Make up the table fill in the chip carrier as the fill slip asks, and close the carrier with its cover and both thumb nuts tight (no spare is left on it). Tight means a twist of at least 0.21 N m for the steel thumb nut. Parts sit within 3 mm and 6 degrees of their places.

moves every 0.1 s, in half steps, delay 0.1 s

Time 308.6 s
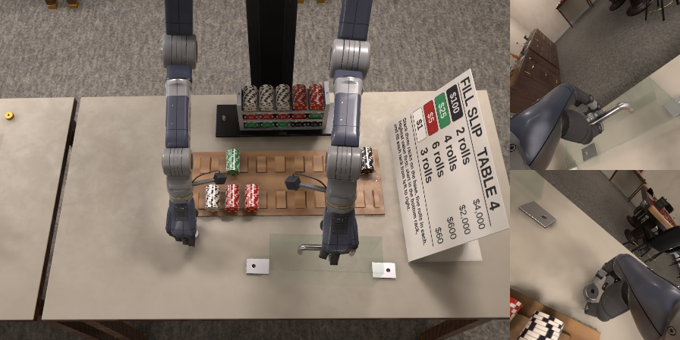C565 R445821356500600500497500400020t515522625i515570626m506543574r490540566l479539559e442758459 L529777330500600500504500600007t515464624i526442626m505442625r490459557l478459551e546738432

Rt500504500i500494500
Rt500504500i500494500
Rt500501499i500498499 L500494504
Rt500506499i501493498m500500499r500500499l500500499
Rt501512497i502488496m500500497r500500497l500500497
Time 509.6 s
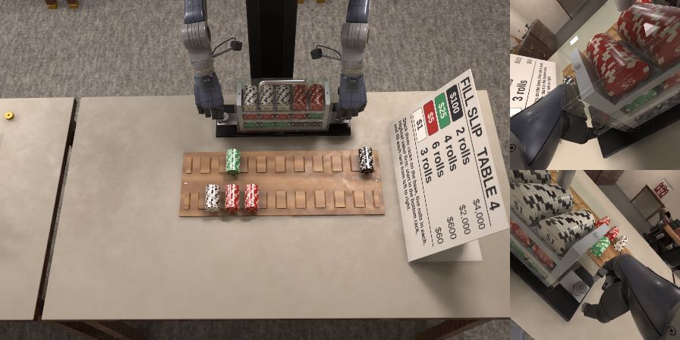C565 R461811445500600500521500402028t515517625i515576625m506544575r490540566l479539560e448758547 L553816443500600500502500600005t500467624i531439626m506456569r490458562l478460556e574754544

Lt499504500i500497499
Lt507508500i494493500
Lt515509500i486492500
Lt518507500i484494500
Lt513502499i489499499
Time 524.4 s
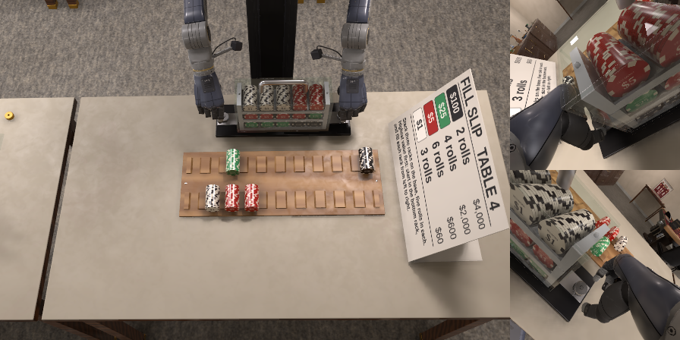C565 R461811445500600500521500402028t515517625i515576625m506544575r490540566l479539560e448758547 L553816443500600500502500600014t515473624i517434625m507456569r490458562l478460556e574755544

Lt495487498i505513497
Lt496486498i505514497
Lt497485498i503514497
Lt499485498i501514496
Lt496496500i503504500
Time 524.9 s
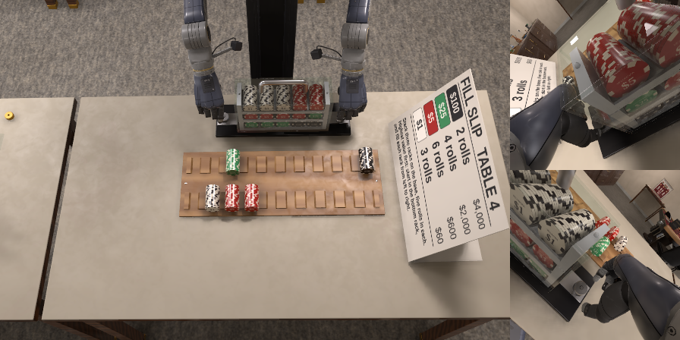C565 R461811445500600500521500402028t515517625i515576625m506544575r490540566l479539560e448758547 L553816443500600500502500600007t503469624i528438626m506456569r490458562l478460556e574755544

Lt496499500i503501500
Lt495502500i504499500
Lt498503500i501497499
Lt505507500i495493500
Lt513509500i487491500
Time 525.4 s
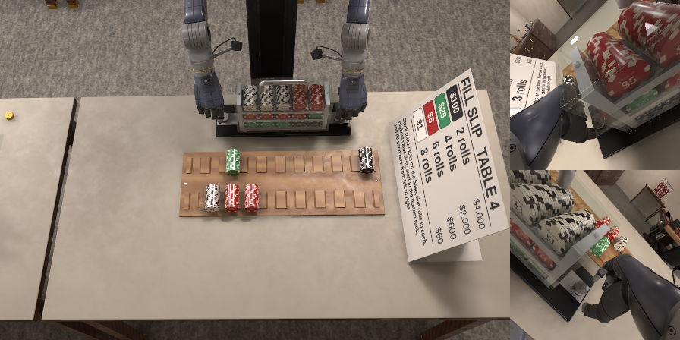C565 R461811445500600500521500402028t515517625i515576625m506544575r490540566l479539560e448758547 L553816443500600500502500600008t498469624i532438625m506456569r490458562l478460556e574755544

Lt517508500i483493500
Lt514503499i488498499
Lt508496499i494505499
Lt503490498i500511498
Lt501487498i501513498
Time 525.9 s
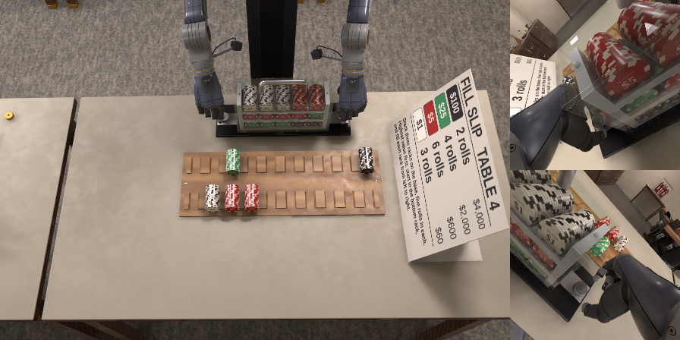C565 R461811445500600500521500402028t515517625i515576625m506544575r490540566l479539560e448758547 L553816443500600500502500600016t517475624i515432625m507456569r490458562l478460556e574755544

Lt498489498
Lt497489498i502511498
Lt496489498i504511497
Lt495488498i505512497
Lt495487498i506513497
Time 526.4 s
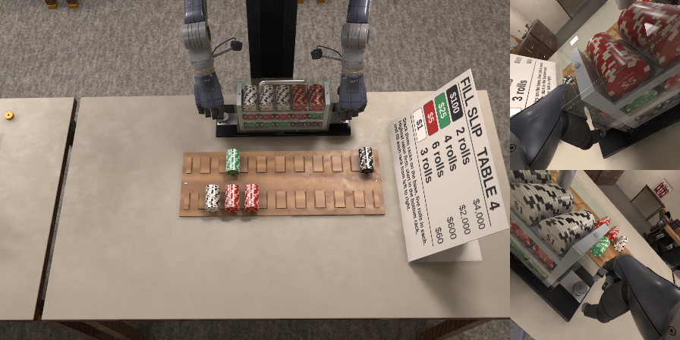C565 R461811445500600500521500402028t515517625i515576625m506544575r490540566l479539560e448758547 L553816443500600500502500600014t513473624i518434625m506456569r490458562l478460556e574755544

Lt495486498i505513497
Lt496485498i504514497
Lt498485498i502514497
Lt500486498i500514497
Lt496498500i503503500
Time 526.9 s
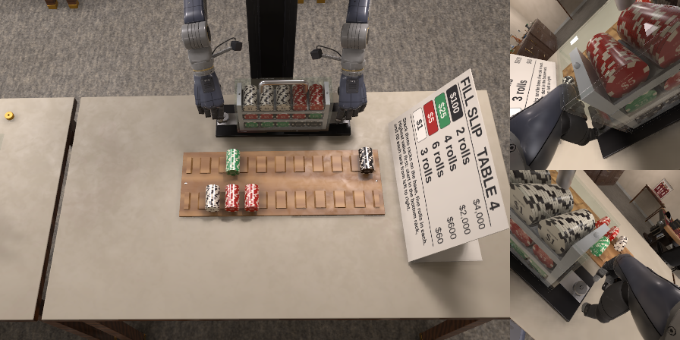C565 R461811445500600500521500402028t515517625i515576625m506544575r490540566l479539560e448758547 L553816443500600500502500600005t502468624i529439626m506456569r490458562l478460556e574755544

Lt495501500i504499500
Lt496502499i503497499
Lt502505499i498495499
Lt510508500i491492500
Lt517509500i485492500
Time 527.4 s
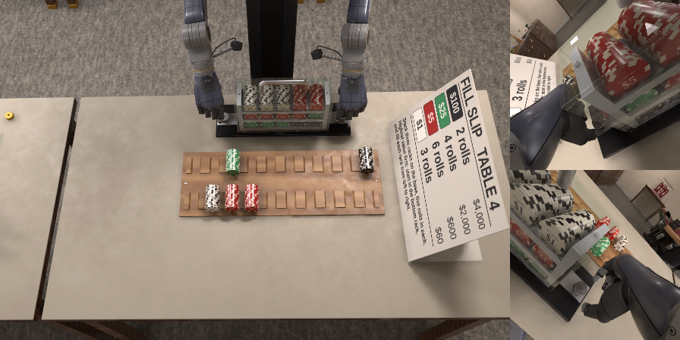C565 R461811445500600500521500402028t515517625i515576625m506544575r490540566l479539560e448758547 L553816443500600500502500600011t501472624i529435625m506456569r490458562l478460556e574755544

Lt516506500i485495500
Lt510499499i491502499
Lt504492499i497508499
Lt501488498i501513498
Lt498489498i502512498
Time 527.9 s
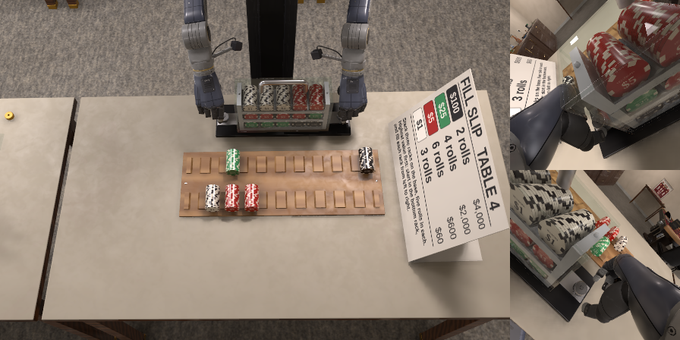C565 R461811445500600500521500402028t515517625i515576625m506544575r490540566l479539560e448758547 L553816443500600500502500600014t517474624i515433625m507456569r490458562l478460556e574755544

hold
Lt497489498i503511497
Lt496488498i504512497
Lt495487498i506512497
Lt495486498i506513497
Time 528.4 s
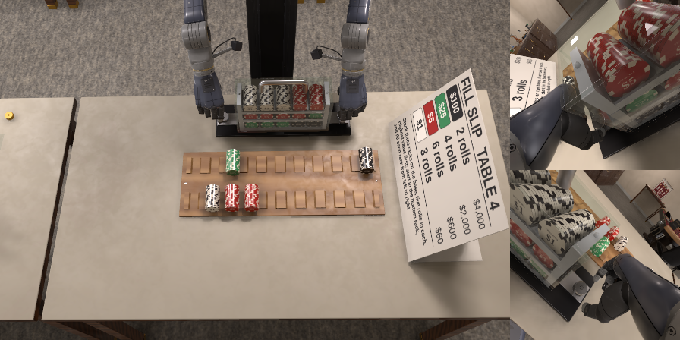C565 R461811445500600500521500402028t515517625i515576625m506544575r490540566l479539560e448758547 L553816443500600500502500600013t511473624i519434625m506456569r490458562l478460556e574755544

Lt496486498i505514497
Lt498485498i503514497
Lt499486498i500514497
Lt496497500i503503500
Lt495500500i503500500
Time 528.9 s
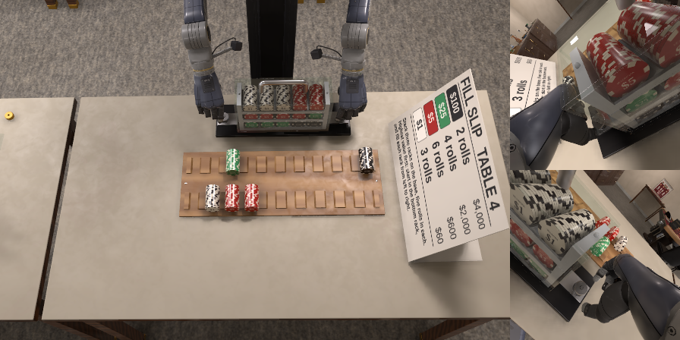C565 R461811445500600500521500402028t515517625i515576625m506544575r490540566l479539560e448758547 L553816443500600500502500600005t501467624i530440626m506456569r490458562l478460556e574755544

Lt496502500i504498499
Lt499504500i500496499
Lt507508500i494493500
Lt514509500i486492500
Lt518507500i484494500
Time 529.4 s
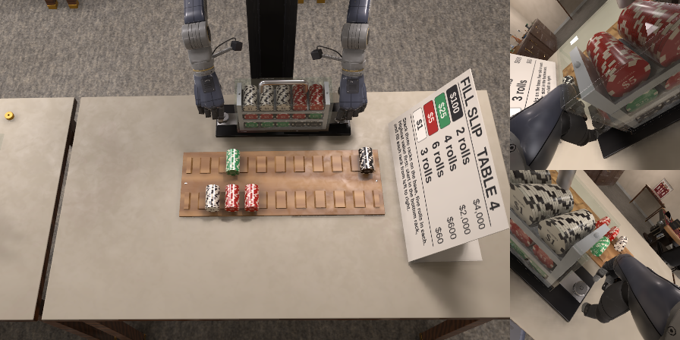C565 R461811445500600500521500402028t515517625i515576625m506544575r490540566l479539560e448758547 L553816443500600500502500600015t505474624i526432625m506456569r490458562l478460556e574755544

Lt513501500i489499500
Lt506494499i495506499
Lt502489498i500511498
Lt500488498i501513498
Lt498489498
Lt497489498i503511498
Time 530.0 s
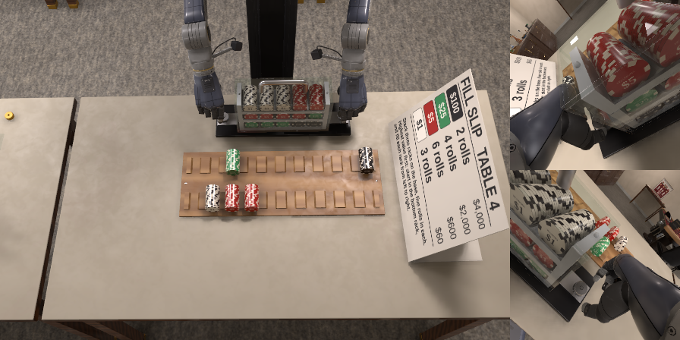C565 R461811445500600500521500402028t515517625i515576625m506544575r490540566l479539560e448758547 L553816443500600500502500600014t516474624i515433625m507456569r490458562l478460556e574755544

Lt496489497i504512497
Lt495488497i505512496
Lt494487497i505513496
Lt495486498i505514497
Lt496485498i504514497
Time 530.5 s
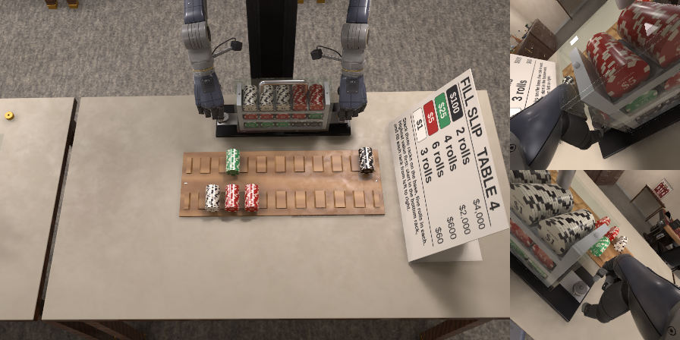C565 R461811445500600500521500402028t515517625i515576625m506544575r490540566l479539560e448758547 L553816443500600500502500600011t507472624i523435625m506456569r490458562l478460556e574755544

Lt498485498i502514497
Lt501486498
Lt496498500i504502500
Lt495501500i505499500
Lt497503500i503497500
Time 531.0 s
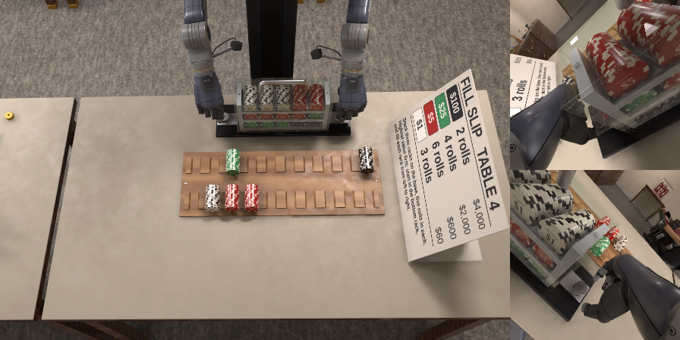C565 R461811445500600500521500402028t515517625i515576625m506544575r490540566l479539560e448758547 L553816443500600500502500600005t499468624i532439625m506456569r490458562l478460556e574755544

L500502500t503506500i497494500
Lt511509500i488492500
Lt517508500i483493500
Lt515504500i486497500
Lt509498499i493503499
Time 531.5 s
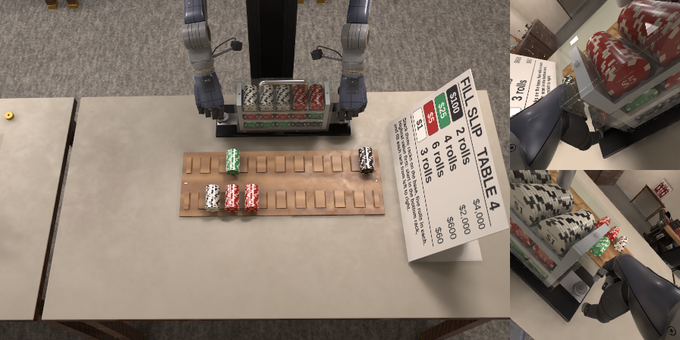C565 R461811445500600500521500402028t515517625i515576625m506544575r490540566l479539560e448758547 L553816443500600500502500600019t514477624i517430626m506456569r490458562l478460556e574755544

Lt504491498i499509498
Lt501487498i501513498
Lt498489498i502512498
Lt497489498
Lt496489498i503511497
Lt495488498i504512497
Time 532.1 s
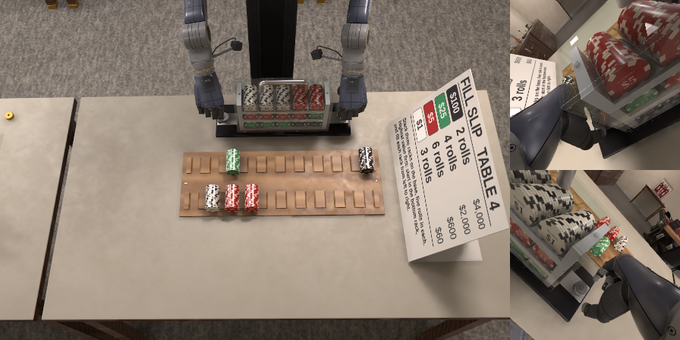C565 R461811445500600500521500402028t515517625i515576625m506544575r490540566l479539560e448758547 L553816443500600500502500600014t515473624i516433626m507456569r490458562l478460556e574755544

Lt495487498i506513497
Lt495486498i506513497
Lt496485497i504514496
Lt498485498i502514496
Lt500486498i500514496
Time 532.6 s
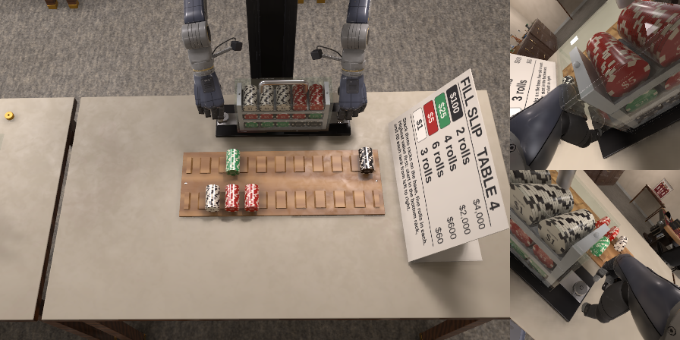C565 R461811445500600500521500402028t515517625i515576625m506544575r490540566l479539560e448758547 L553816443500600500502500600009t505470624i526437626m506456569r490458562l478460556e574755544

Lt496497500i503504500
Lt495501500i504500500
Lt496502500i504498500
Lt500505500i499496499
Lt509508500i492492500
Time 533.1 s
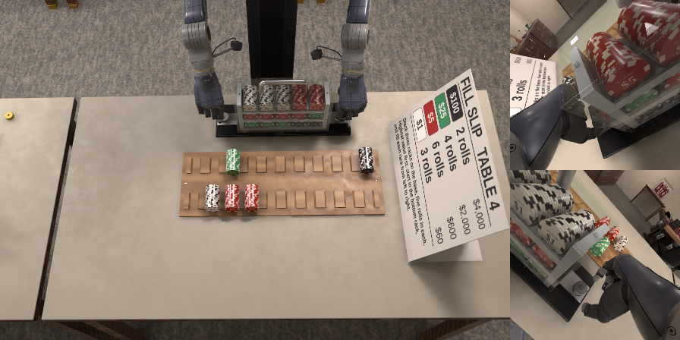C565 R461811445500600500521500402028t515517625i515576625m506544575r490540566l479539560e448758547 L553816443500600500502500600007t497469624i533438625m506456569r490458562l478460556e574755544

Lt516509500i485492500
Lt517506500i484494500
Lt511500499i490501499
Lt505493499i496507499
Lt502488498i501512498
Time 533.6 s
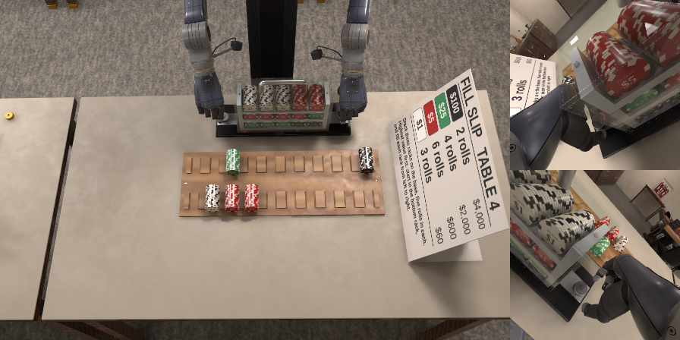C565 R461811445500600500521500402028t515517625i515576625m506544575r490540566l479539560e448758547 L553816443500600500502500600018t516476624i515431625m506456569r490458562l478460556e574755544

Lt499488498i502512498
Lt498489498
Lt497489498i503511498
Lt496489498i504512497
Lt495488498i505512497
